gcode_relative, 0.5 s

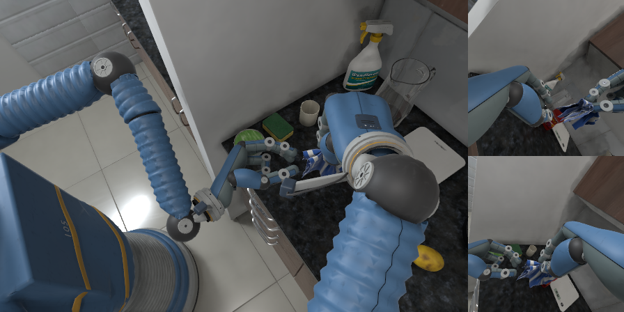R 789 -260 299, 14 16 -98, 63 75 21, 0, tips 27 61 199, 42 82 200, 13 83 200, -18 69 90. L 737 -192 167, 88 -46 -11, -47 -89 -1, 19, tips 27 -52 198, 42 -97 200, 11 -97 200, -18 -65 106. Camera 488 -458 865, 17 46 -87, 85 -52 -10

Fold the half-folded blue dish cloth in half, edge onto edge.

T1 G91 G1 X-0.9 Y0.2 Z0.6
T2 G91 G1 X18.1 Y-9.3 Z21.2 A0.0 B0.0 C0.0 S15.1
T2 M100 (thumb) -0.5 1.2 0.6
T2 M100 (index) 0.1 -1.0 0.1
T2 M100 (middle) 0.0 -0.9 0.4
T2 M100 (ring) 0.0 0.5 0.2
